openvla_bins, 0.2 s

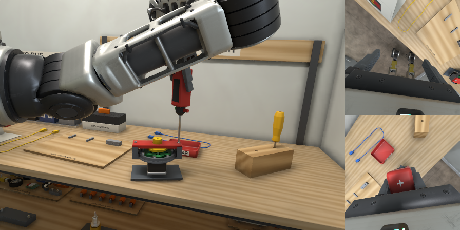R 30 -82 629, 24 87 44, 65 19 -74, 42. L -586 -139 673, -5 98 22, 97 -1 26, 110. Base. Camera 1176, 5 -98 -22

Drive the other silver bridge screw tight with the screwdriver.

128 127 127 128 107 124 74 128 128 128 128 128 128 255 128 128 128
